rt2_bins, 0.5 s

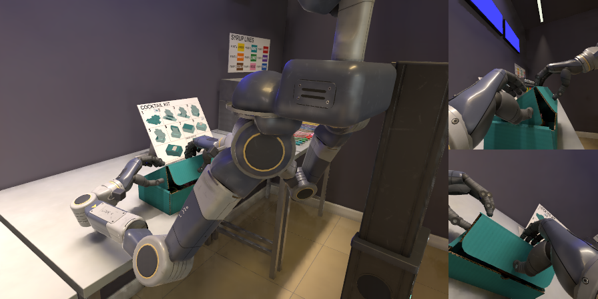R 485 -6 1025, 53 0 -85, 84 1 53, 49, tips 13 14 124, 21 78 125, 4 79 125, -13 79 122, -28 80 109. L 514 113 1014, -15 -94 -31, -44 34 -83, 38, tips 15 -20 124, 21 -74 126, 4 -74 125, -12 -74 122, -27 -76 109. Base. Camera -174 609 1368, 62 -72 -31, -75 -66 4

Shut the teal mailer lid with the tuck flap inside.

0 128 128 128 128 128 128 130 129 129 129 128 128 128 128 128 128 128 128 128 128 128 128 127 141 127 136 118 127 152 128 129 127 128 128 128 128 127 128 128 128 128 128 128 128 128 128 128
